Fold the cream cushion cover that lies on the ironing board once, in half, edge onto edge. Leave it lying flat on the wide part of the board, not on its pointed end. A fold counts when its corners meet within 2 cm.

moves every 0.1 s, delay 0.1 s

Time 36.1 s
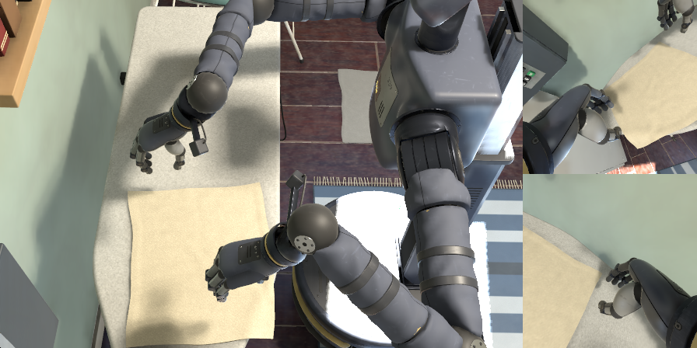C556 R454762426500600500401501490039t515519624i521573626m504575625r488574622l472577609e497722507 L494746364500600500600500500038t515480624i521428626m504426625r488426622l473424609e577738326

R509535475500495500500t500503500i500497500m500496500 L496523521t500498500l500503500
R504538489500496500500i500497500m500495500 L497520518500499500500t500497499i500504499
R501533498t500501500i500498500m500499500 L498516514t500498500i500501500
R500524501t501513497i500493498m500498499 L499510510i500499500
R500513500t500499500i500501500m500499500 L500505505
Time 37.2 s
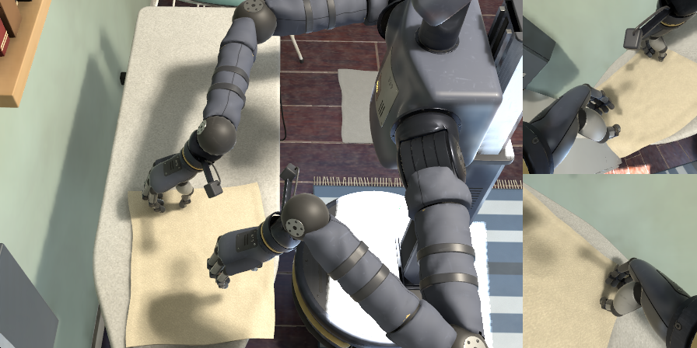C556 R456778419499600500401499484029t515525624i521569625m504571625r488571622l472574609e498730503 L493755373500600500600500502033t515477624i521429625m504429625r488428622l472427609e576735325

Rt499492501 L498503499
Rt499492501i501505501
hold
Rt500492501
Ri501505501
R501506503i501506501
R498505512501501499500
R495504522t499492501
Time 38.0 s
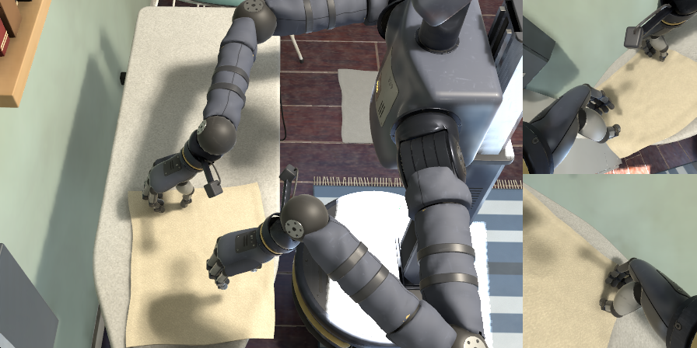C556 R456778419499600499401499484032t516524624i522570626m504571625r488571622l472574609e498730504 L493756373500600500600500502033t515477624i521429625m504429625r488428622l472427609e577735325

R493504529501502499500i500505500 L499501501500499500500
R492504531500502499500t497493501
R492503531500503499500t496494501i499504500 L499501501500500500500
R492503530m500502501
R492504529501502499500 L500501500
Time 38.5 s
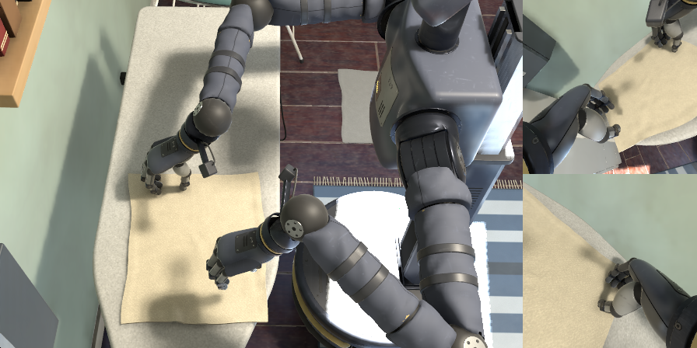C556 R453778433500600499401500488035t516520625i521572625m504569625r488571622l472574609e496731517 L493756373500600500600500502033t515477624i521429625m504429625r488428622l472427609e577735325

R493504529501502499500t496497500m500503501
R493504528501502500500t496499500i500501501
R494504524501502500500t496499499
R496504515t496500499i500500501m499504500
Rt497500499i500499500
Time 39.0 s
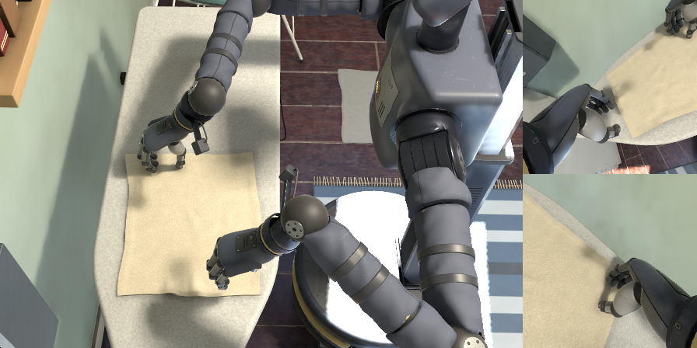C556 R450778445500600500400500491037t514520625i521573626m504570625r488571622l472574609e497732527 L493755373500600500600500502033t515477624i521429625m504429625r488428622l472427609e577735325

Rt498501500
Rt499501500
R500501503t501502499i500496499m500501500r500496500l500495500 L499502501
R501491503t502508499i500493499m500499500r500494500l500493500 L500503502
R505481502t502507499 L501505504
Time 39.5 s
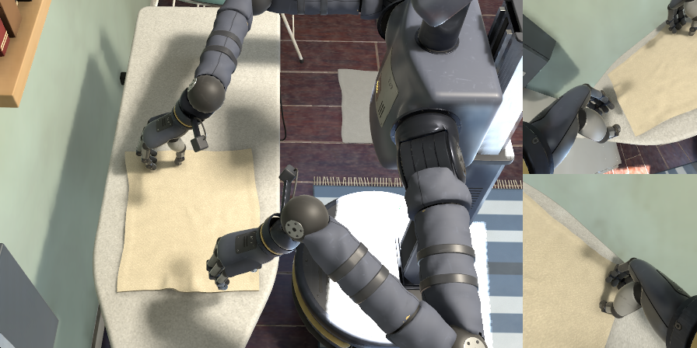C556 R450777446501600500400501491035t514521624i521571626m504572625r488569622l472571609e497731527 L493756373500600500600500502033t515477624i521429625m504429625r488428622l472427609e577735325

R517475502500501500500t501506499m500498500 L503507507
R529476503t500497500i500504500r500505500l500506500e500482505 L505509509500499500500
R538483505501501500500t500496501e501485508 L505509509
R543490506e501489506 L503507508500499501500
R546495505500501499500m500501500e501493505 L502507507
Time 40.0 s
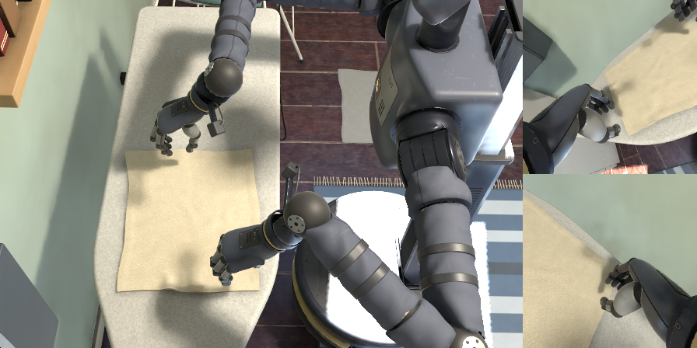C556 R464766448500600501400500492031t515524624i521570625m504570625r488570622l472573609e497725531 L495759377500600500600500503033t515477624i521429625m504429625r488428622l472427609e577735325

R545494505500502499500e501491502 L502506506500499500500
R545496506e501490500 L503507506e499497499
R543496505e501478499 L503506505e500495499
R536497504e503469498 L502505505
R527500504501501500500e503473497 L502505504500499500500
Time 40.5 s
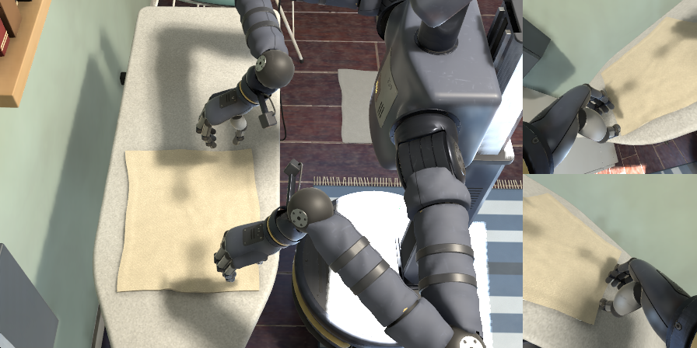C556 R487763450500600500400500494033t515523624i521571625m504571625r488571622l472573609e498717531 L496762380500600500600500505033t515477624i521429625m504429625r488428622l472427609e576734325

R514500502e502484497
hold
R500502500
hold
hold
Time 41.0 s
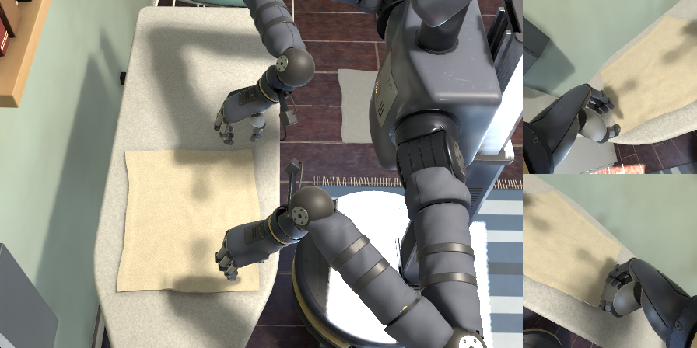C556 R492763451500600501400500495033t515523624i521571625m504571625r488571622l472573609e498714531 L496762380500600500600500505033t515477624i521429625m504429625r488428622l472427609e576734325

hold
R501502500 L501501500
hold
hold
R500503500 L500503501
R500512499 L500513501
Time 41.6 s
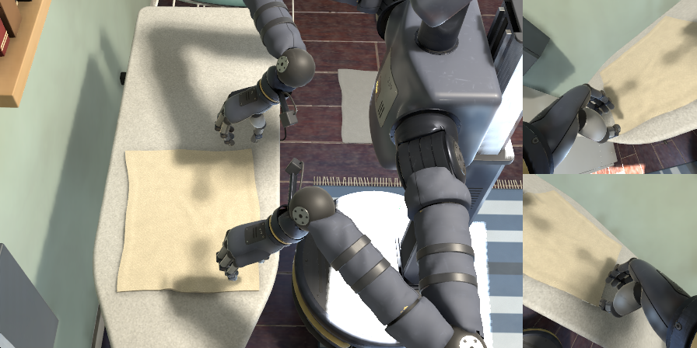C556 R492763451500600501400500495033t515523624i521571625m504571625r488571622l472573609e498714530 L496763380500600500600500505033t515477624i521429625m504429625r488428622l472427609e576734325

R500522499500499500500 L500524501
R500529498499499500500 L500530500
R500531498 L500531500
R501525498 L501526501
R501517499 L501518501
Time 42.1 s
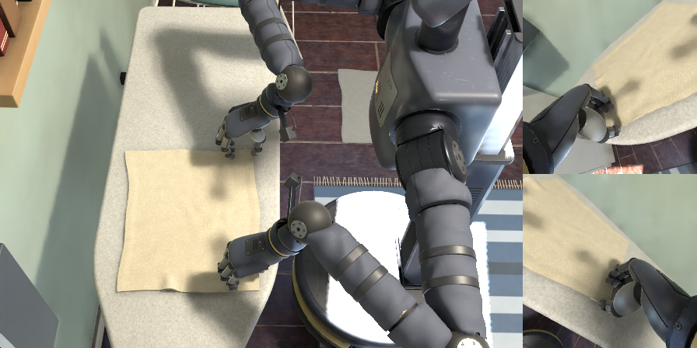C556 R492776450500600500400500494033t515523624i521571625m504571625r488571622l472573609e497722529 L496776381500600500600500505033t515477624i521429625m504429625r488428622l472427609e579738326

L500509500
R500503500 L500504500
R500503500
Rt500499500
Rm501499501 Lt500501500
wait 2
Rt500505500i500496500m500495500r500495500l500495500 Lt500495500i500505500m500505500r500505500l500505500
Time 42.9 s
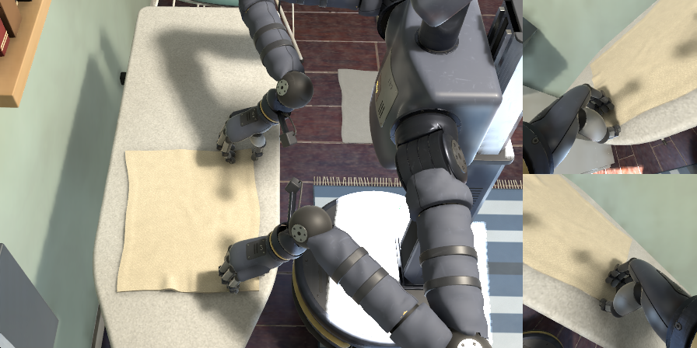C556 R492778450500600500400500494033t515523624i521571625m504571625r488571622l472573609e497723529 L496778381499600500600501505033t515477624i521429625m504429625r488428622l472427609e579738326

hold
R500504500m500494500r500495500l500495500 L500504500t500495500r500505500l500505500
R501504500500499499500t500504500i500495500m500494500r500494500l500495500 L501505500t500495500i500506500m500505500r500505500l500505500
Rt500504500l500495500 Lt500496500i500506500m500505500r500505500l500505500
Rt500504500i500495500m500500499r500494500l500495500 Lt500496500i500504500m500505500r500505500l500505500
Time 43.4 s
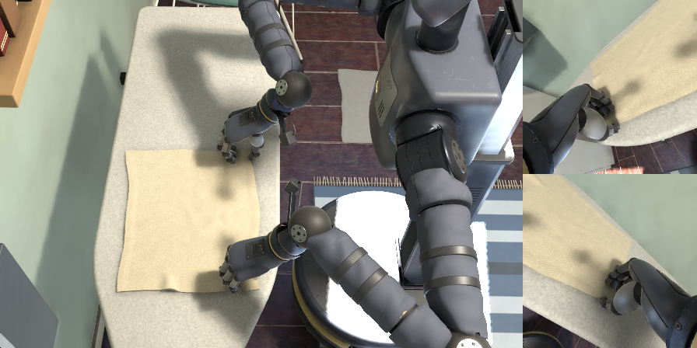C556 R492778450500600500400500494022t515529624i521566626m504566626r488563622l472566609e497723529 L496778381498600500600502505022t515470625i521432626m504435626r488436622l472435609e579738326

Rt500504500i500494500r500494500l500495500 Lt500496500i500502499m500506500r500505500l500505500
R502505500t500504500m500501500r500494500l500495500 L502505500t500495500m500506500r500505500l500505500
Rt500505500i500498500r500494500l500495500 Lt499495500m500506499r500505500l500505500
Rt500505500m500501501r500494500l501495500 Lt499495500m500501499r500505500l500505500
Rt500505500r500494500l501495500 Lt500495500r500505500l500505500
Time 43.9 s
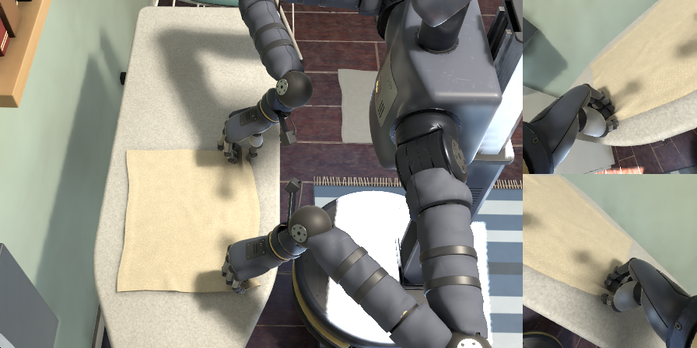C556 R492778450499600499400499494016t515535625i521566626m504566625r487554622l472558609e497723530 L496778381499600500600501505013t515464625i521434625m504439626r488444622l472442609e579738326

R501504500t500505500r500494499l500495500 Lt500495500r500506500l500505500
Rt499505500i500498499r500495499l500495500 L501505500t500494500r500506500l501506500
Rt499505500l500495500 Lt500494500r500506500l501506500
Rt499506500l500496500 Lt500493499
Rt500506500
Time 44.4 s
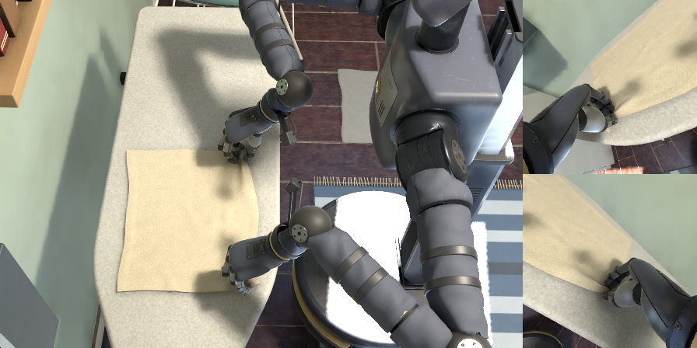C556 R492778450500600500400500494010t515541625i521566626m504567625r487547621l472550609e497723530 L496778381499600500600501505007t515458625i521433625m504438625r487452622l473451609e579738326

R501505500t500506499 Lt500496498i500502500r500489499l500490500
Rt500504498i500496499m500498500r500512500l500510500 Lt500493497i500504499m500502499l500488500
Rt500509496i499492498m500495499r500511500 L501506500t500493497i500505499m500503499
R500504500t500509497i499491498
R501504500
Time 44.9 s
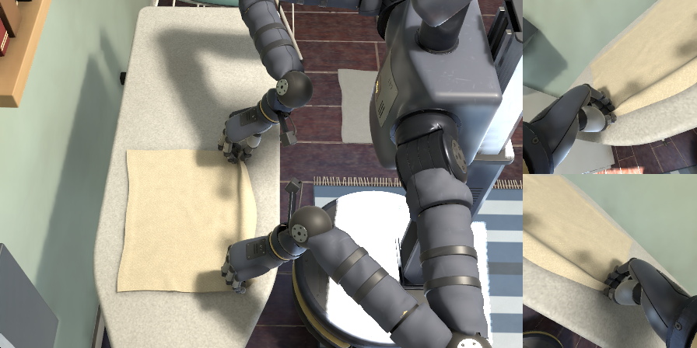C556 R492778450500600500400500494002t515547624i521565625m504565625r487558621l472559609e497723529 L496778381498600500600502505003t516454624i521434625m504438625r487441621l473439609e579738326

hold
R501504500
L501505500
hold
Lt500491496i500506498m500503499
L501504500t501489495i500507498m500504499
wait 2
R496493501 L496492501
R490481502 L489480503
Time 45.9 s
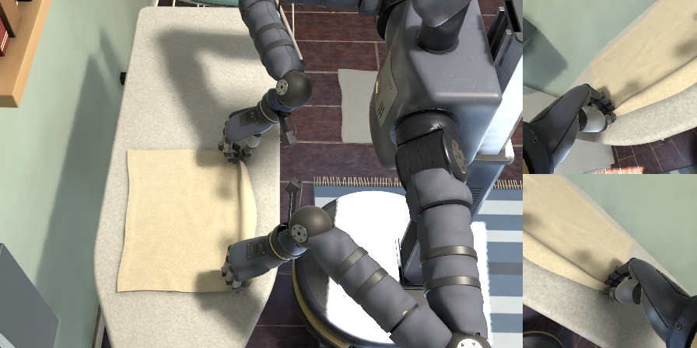C556 R492778450500600500400500494002t515548624i521565626m504564625r487558621l472559609e497723530 L496778381499600500600501505001t516453623i521435625m504438625r487441621l473439609e578737325

R483468505500501500500 L482467507
R480460509 L479460511500500499500
R479456512500501500500e506473515 L477456515500501499500
R478456515500501500500e508472516 L475456518
R477458518500501500500 L473457520501501500500
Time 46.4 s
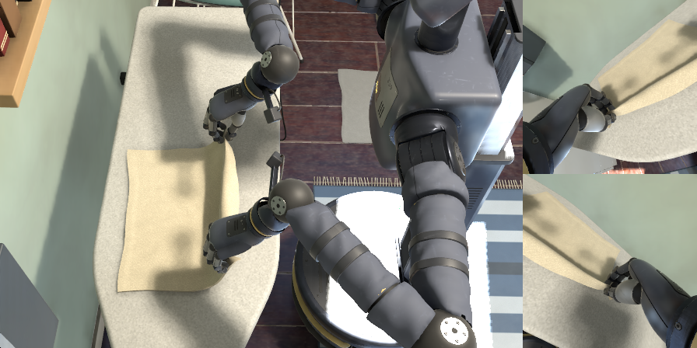C556 R483758454500600500400500495001t515548624i521564626m504564625r487558621l472559609e499711537 L486758386501600500600499504001t516453623i521436625m504438625r487441621l473439609e563711328

R476460521500502500500 L473460523e472452520
R476463526 L473463528500501500500e470454525
R477466531500501500500 L473467533500502500500e470457529
R478469535500502500500 L473469536e471461532
R479471538 L474471538500501500500e472466533
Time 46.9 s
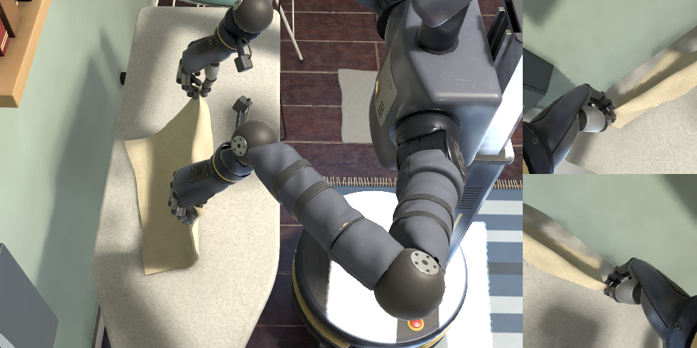C556 R470737467501600500400501498001t515548624i521564626m504564625r487558621l472559609e505704549 L471737401501600500600499502001t516453623i521436625m504438625r487441621l473439609e547688342

R481473541500502500500 L476473539500502500500
R485480541500503500500 L481481539501503501500
R503504532 L500505530501502501500
R522530520 L520530518
R532543509 L530542508
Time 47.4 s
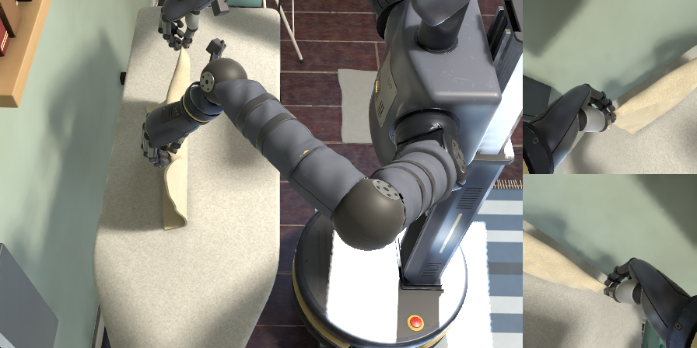C556 R466731487501600500400501501001t515548624i521564626m504564625r487558621l472560609e512706563 L465731420502600500600498499001t516453623i521436625m504438625r487441621l473439609e538679354

R533545504e506515516 L532544503e503509491
R531544502e505513511 L532544502e502511490
R529542502e503513508 L530542502e500510492
R525535501 L525536501
R519527501 L519527500
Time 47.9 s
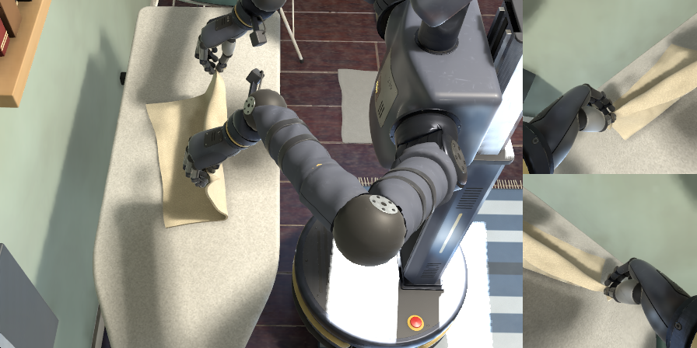C556 R482753489500600500400500501001t515548624i521564626m504564625r487558621l472560609e514715570 L481753422501600501600499499001t516453623i521436625m504438625r487441621l473439609e537684349

R510515500 L511515500
R503506500 L504506500
hold
hold
hold
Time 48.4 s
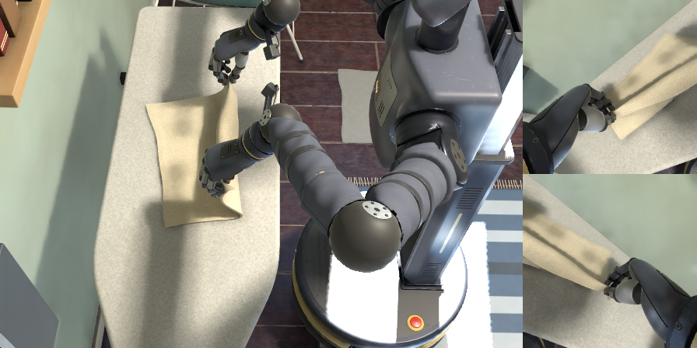C556 R486758489501600500400501501001t515548624i521564626m504564625r487558621l472560609e514717570 L485758422501600501600499499001t516453623i521436625m504438625r487441621l473439609e537685349

hold
hold
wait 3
R489502500500498500500 L496502500500498500500
R477503499500496500500 L492503500500496500500
R466505499500493500500 L489505500499493500500
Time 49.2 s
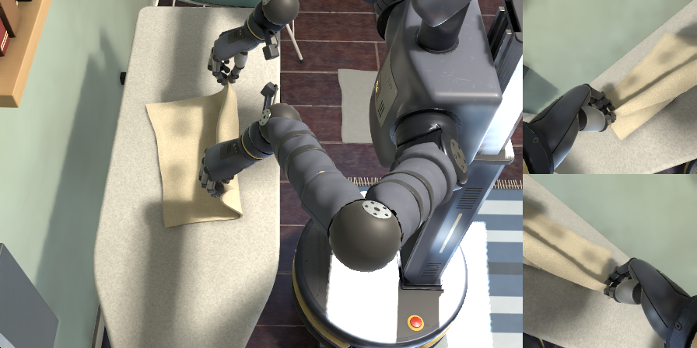C556 R483758489501600500400501499001t515548624i521564626m504564625r487558621l472560609e514718570 L484758421501600501600499501001t516453623i521436625m504438625r487441621l473439609e536684350

R461506498500491500500 L486506500499491500500
R459508498500490501500e499504500 L483508500500490501500
R459510497499490501500e497504496 L481511499500490501500
R459514496499492501500e495506494 L479514498500492500500
R461518496500494501500 L475518497500494500500
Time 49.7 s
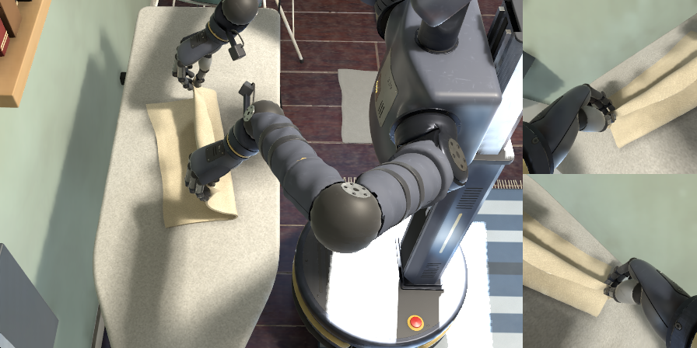C556 R462762488501600500402501483001t515548624i521564626m504564625r487558621l472560609e512722568 L475762421501600500598499518001t516453623i521436625m504438625r487441621l473439609e528684357

R466522495 L473522495
R472524494 L474524494
R481522495 L479521493
R489517497 L485516495
R496510498 L493509498
